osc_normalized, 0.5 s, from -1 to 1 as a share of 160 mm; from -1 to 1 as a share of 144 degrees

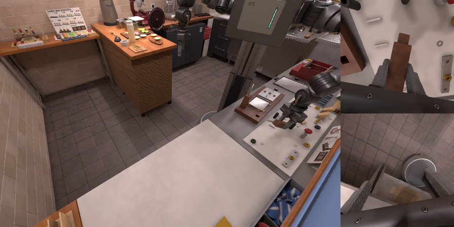R 431 -351 1186, 0 0 -100, -91 -42 0, 110. L 439 394 951, 2 -2 -100, 65 76 0, 32. Base. Camera 1270 210 1580, -56 -43 -71, -62 79 0

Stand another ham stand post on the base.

[0.000, 0.000, 0.000, 0.000, 0.000, 0.000, -1.00, -0.100, -0.308, 0.109, -0.138, -0.097, -0.157, 1.00, 0.000, 0.000, 0.000]
